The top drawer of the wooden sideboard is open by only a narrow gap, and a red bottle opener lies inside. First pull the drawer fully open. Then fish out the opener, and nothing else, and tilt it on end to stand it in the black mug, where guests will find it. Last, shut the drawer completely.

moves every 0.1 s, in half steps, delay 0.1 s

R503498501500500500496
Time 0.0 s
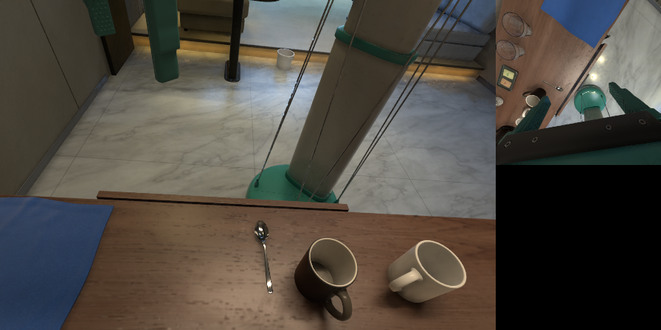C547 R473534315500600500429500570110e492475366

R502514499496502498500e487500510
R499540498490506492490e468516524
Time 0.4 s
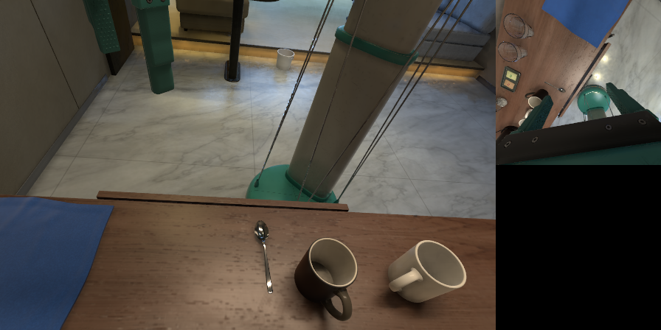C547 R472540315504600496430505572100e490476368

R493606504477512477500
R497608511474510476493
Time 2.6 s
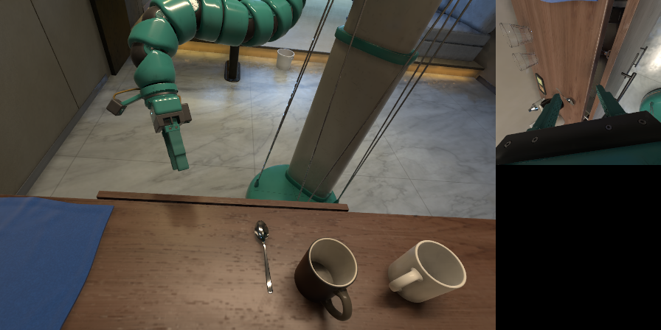C547 R478600334532569435471572563066e502552405

R541576552482518494488
R542578554482518497500
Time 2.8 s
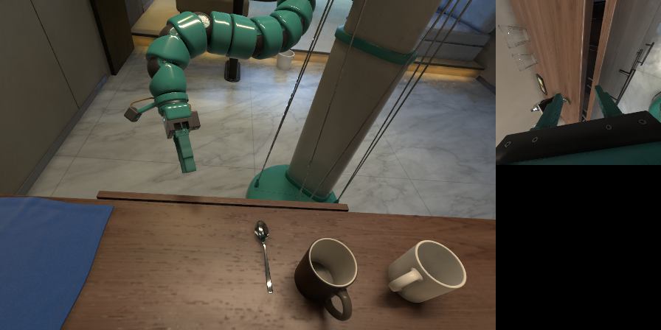C547 R481608339530564429476577560054e510561408

R548582552481518495497
R548582548479518496500
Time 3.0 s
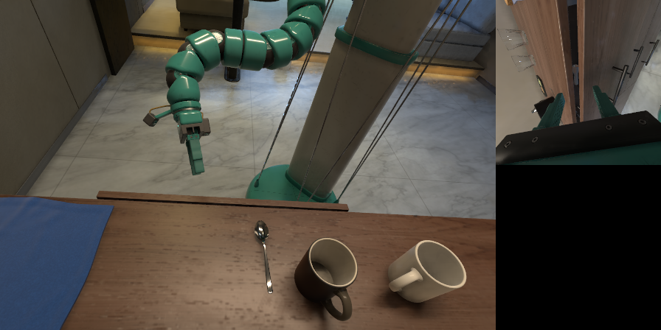C547 R485616345525558423482581555051e518570412

R550584544479520496500
R550586540478522499500
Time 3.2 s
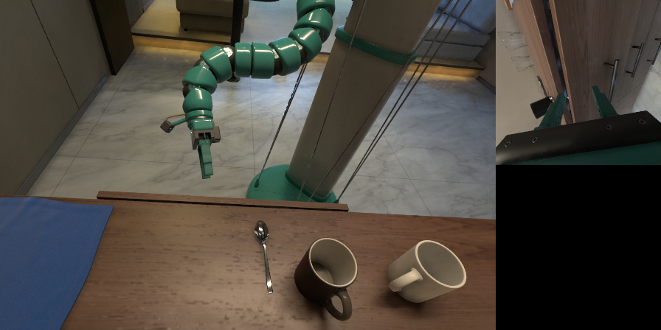C547 R490625350521552417486586550051e526576417

R550586535480522498500
R547586530482522497500
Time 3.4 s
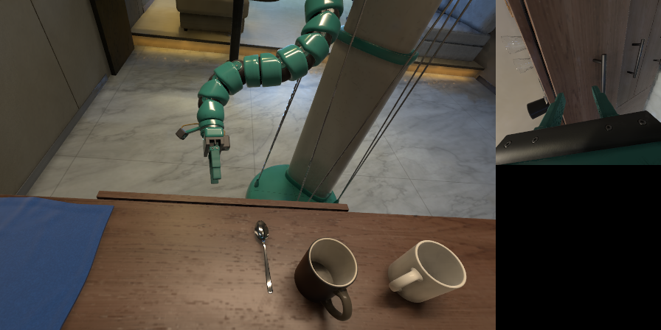C547 R495634354515544412491590544051e534583421

R539574525485522498500
R535558519489518497500
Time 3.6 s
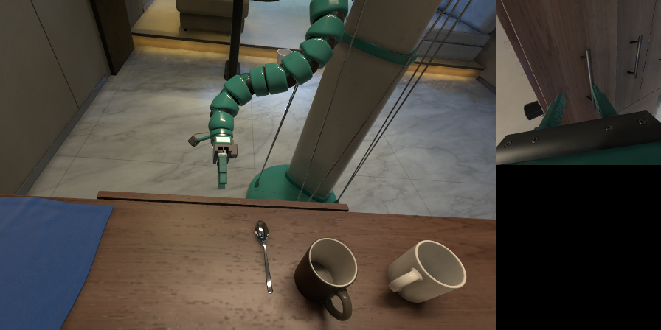C547 R500643357508538408496592538051e540589425

R519534512495510499500
R509514504497504499500
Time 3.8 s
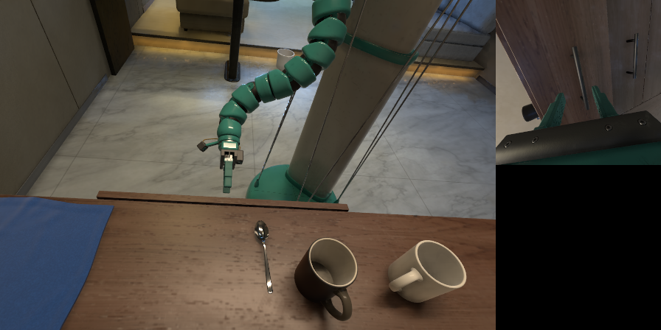C547 R502649358502535406499594535051e545594428

hold
hold
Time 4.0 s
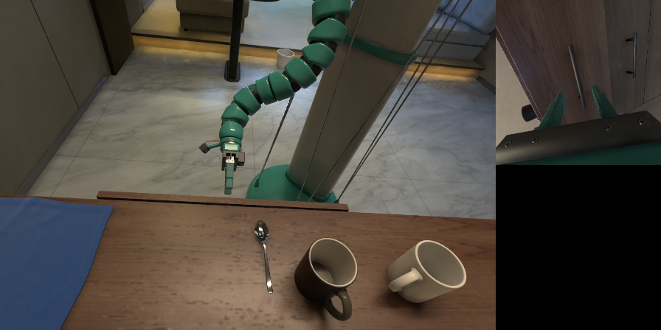C547 R503650359501534406499594534051e546595428

R503498501
hold
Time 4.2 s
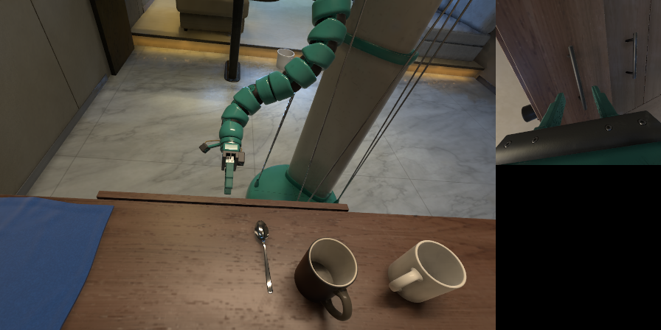C547 R503650359501534406499594534051e546595428

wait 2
R503498498
hold
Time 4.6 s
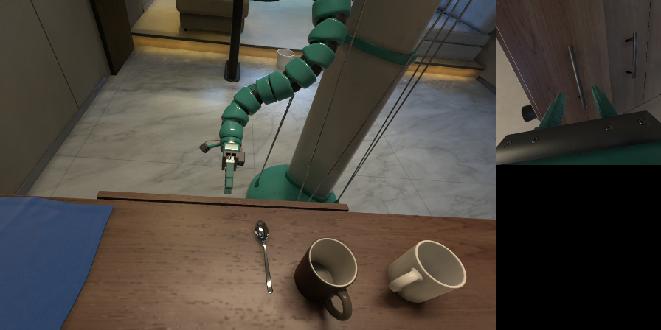C547 R503650359501534406499594534051e546595428

hold
hold
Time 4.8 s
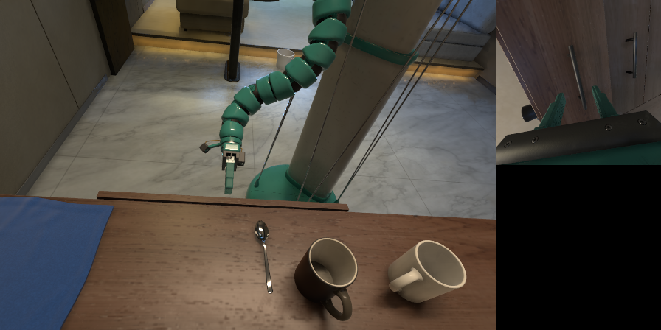C547 R503650358501534406499594534051e546595428

R502510476500500500494
R501520448500500500489
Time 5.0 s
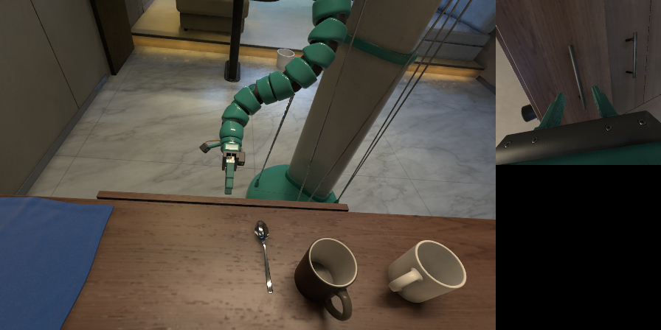C547 R503650358501534406499594534051e546595428

R497526434
R497524434
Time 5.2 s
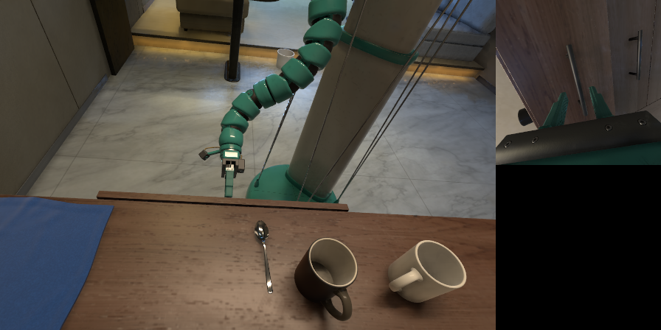C547 R503652351502534406499594534040e544596427

R503518447
R502512466502500499460
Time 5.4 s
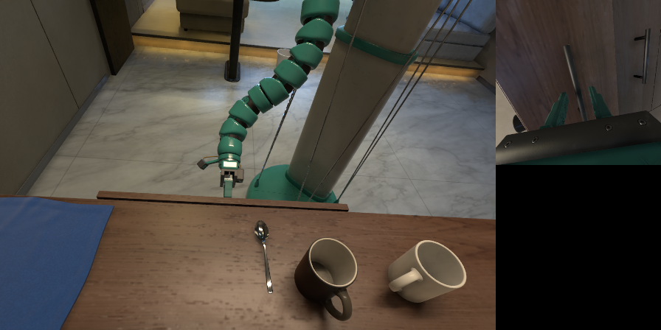C547 R503655344502534406499594534040e539597426

R504506484
R501502495
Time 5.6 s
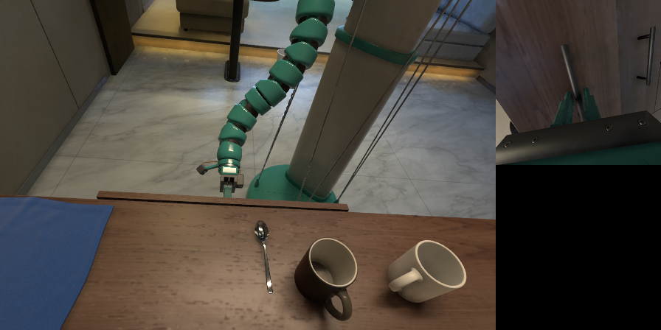C547 R503656341502534406500594534012e536597426

hold
hold
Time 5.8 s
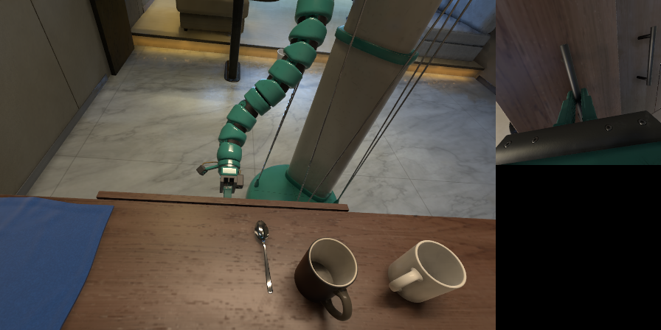C547 R503656341502534406500594534012e535597426

R502500499
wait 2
R502500522
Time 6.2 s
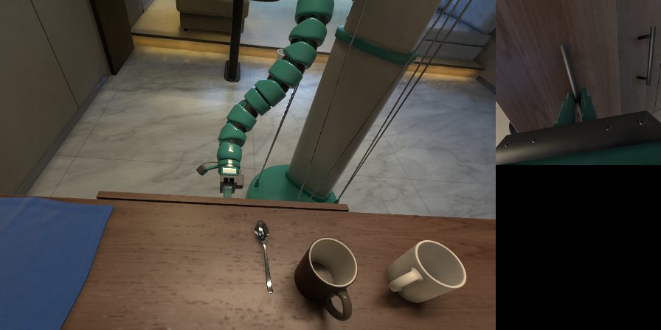C547 R503656341502534406500594534012e535597425

R500500547
R502500572
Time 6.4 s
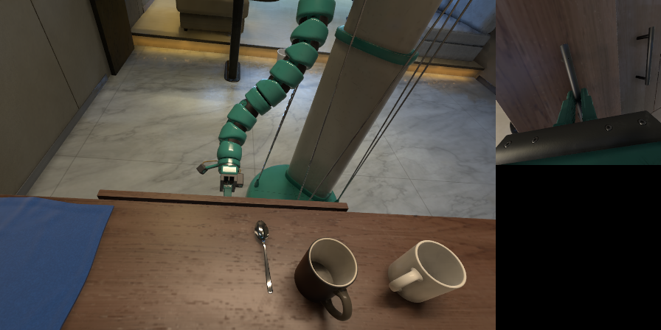C547 R503656344502534406500594534012e536597426

R501500582
R499500587
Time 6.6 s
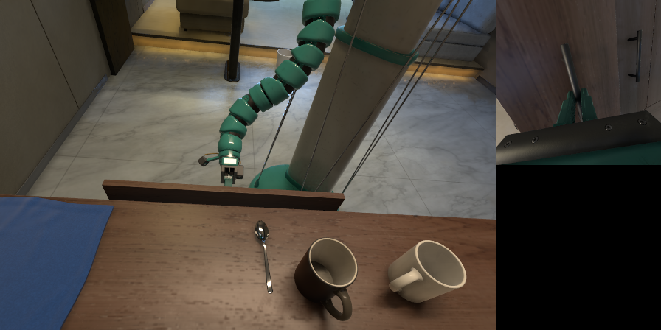C547 R503656353502534406500594534012e540598428

R497502595e513510537
R497502598
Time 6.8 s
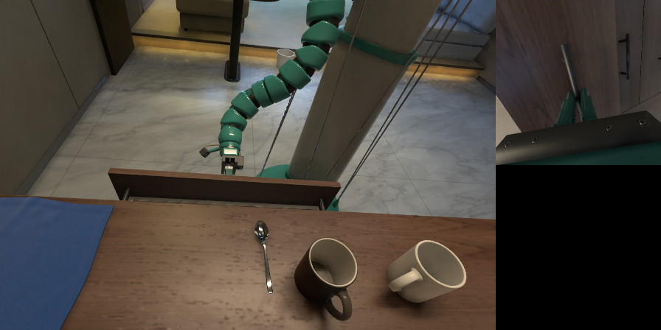C547 R503656363502534406500594534012e543599432

R497502598
R496502596
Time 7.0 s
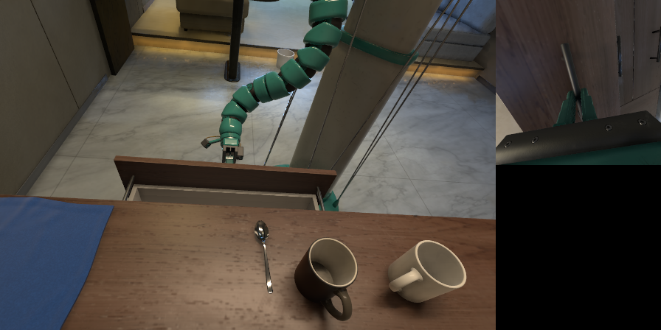C547 R503656374502534406500594534012e545600436

R495504599
R495504599
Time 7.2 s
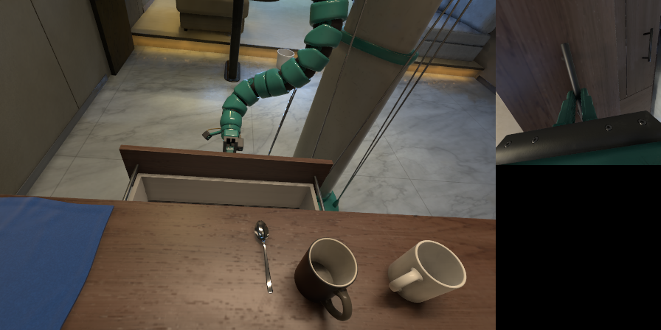C547 R503656384503534406500594534012e545601442

R494504602
R494504602e503516582
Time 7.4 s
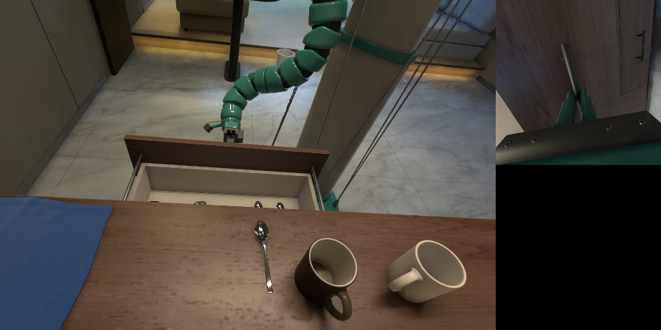C547 R503656395503533406500594533012e546602448

R493504600e507516599
R493504584e503510590
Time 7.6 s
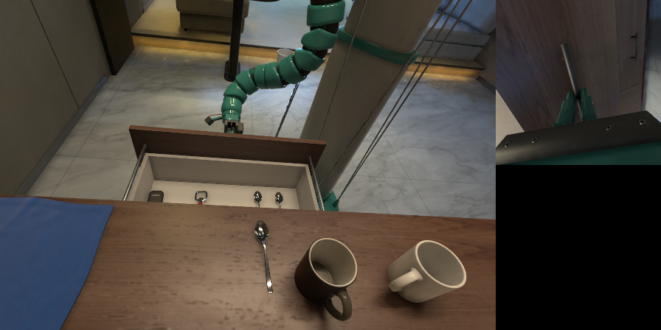C547 R502656405502533406500594533012e546604456

R493504565e499502568
R493504546e499500548
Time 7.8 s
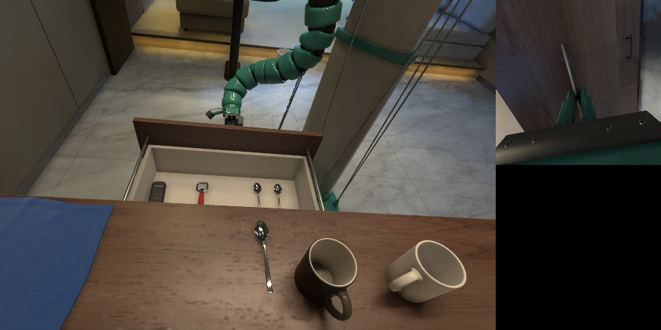C547 R502656414503533406500594533012e546605466

R493504535e499500536
R493504530e497500530
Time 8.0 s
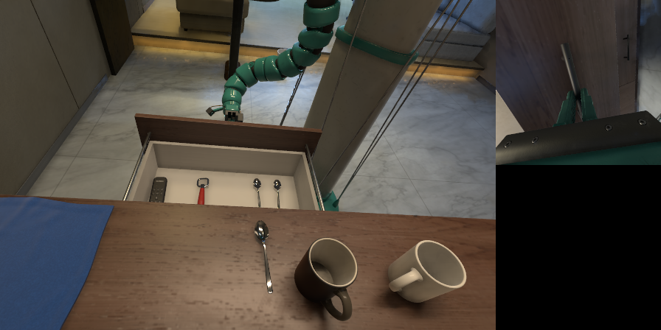C547 R502656418503533406500594533012e546605471

R493504527e498500527
R493504519
